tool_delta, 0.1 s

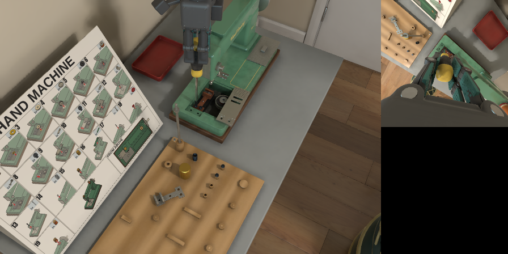R 10 603 622, 0 100 -1, 13 1 99, 28. Base. Camera 840, -1 82 57, 100 1 0

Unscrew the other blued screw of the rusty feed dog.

R500499499500501550472 B500500500
